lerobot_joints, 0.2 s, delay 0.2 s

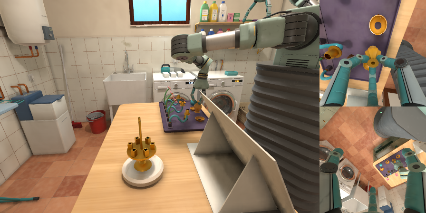R joints 130 30 -81 100 -104 142 115, 362 -126 571, 0 0 -100, 0 100 0, 142, tips 0 -82 147, 71 41 147, -71 41 147. L joints 82 46 -107 115 -135 89 -29, 433 231 101, 4 6 -100, 23 -97 -5, 18, tips 0 18 146, 14 -10 146, -13 -8 145. Torso joints 505. Base. Camera -266 885 452, 82 -44 -38, -48 -88 -2
{"right_j1.pos": 129.8, "right_j2.pos": 30.1, "right_j3.pos": -80.6, "right_j4.pos": 99.9, "right_j5.pos": -104.0, "right_j6.pos": 141.8, "right_j7.pos": 115.2, "right_grip.pos": 100, "right_thumb_x.pos": 0.0, "right_thumb_y.pos": -81.8, "right_thumb_z.pos": 146.7, "right_index_x.pos": 70.7, "right_index_y.pos": 40.7, "right_index_z.pos": 146.7, "right_middle_x.pos": -70.7, "right_middle_y.pos": 40.7, "right_middle_z.pos": 146.7, "left_j1.pos": 81.9, "left_j2.pos": 45.6, "left_j3.pos": -106.9, "left_j4.pos": 114.7, "left_j5.pos": -134.6, "left_j6.pos": 88.6, "left_j7.pos": -29.2, "left_grip.pos": 13, "left_thumb_x.pos": 0.0, "left_thumb_y.pos": 18.4, "left_thumb_z.pos": 146.4, "left_index_x.pos": 14.4, "left_index_y.pos": -9.5, "left_index_z.pos": 145.5, "left_middle_x.pos": -13.2, "left_middle_y.pos": -8.3, "left_middle_z.pos": 145.4, "t1.pos": 505.4, "forward.pos": 0.0, "left.pos": 0.0, "turn_left.pos": 0.0}

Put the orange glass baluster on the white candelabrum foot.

{"right_j1.pos": 129.8, "right_j2.pos": 30.1, "right_j3.pos": -80.5, "right_j4.pos": 100.0, "right_j5.pos": -103.9, "right_j6.pos": 141.8, "right_j7.pos": 115.3, "right_grip.pos": 100, "right_thumb_x.pos": 0.0, "right_thumb_y.pos": -81.8, "right_thumb_z.pos": 146.7, "right_index_x.pos": 70.7, "right_index_y.pos": 40.7, "right_index_z.pos": 146.8, "right_middle_x.pos": -70.7, "right_middle_y.pos": 40.7, "right_middle_z.pos": 146.8, "left_j1.pos": 85.8, "left_j2.pos": 51.1, "left_j3.pos": -106.2, "left_j4.pos": 119.9, "left_j5.pos": -133.3, "left_j6.pos": 91.9, "left_j7.pos": -28.2, "left_grip.pos": 2, "left_thumb_x.pos": 0.0, "left_thumb_y.pos": 7.8, "left_thumb_z.pos": 142.1, "left_index_x.pos": 6.4, "left_index_y.pos": -0.5, "left_index_z.pos": 140.6, "left_middle_x.pos": -5.2, "left_middle_y.pos": -0.3, "left_middle_z.pos": 140.5, "t1.pos": 505.5, "forward.pos": 0.1, "left.pos": 0.1, "turn_left.pos": 0.0}
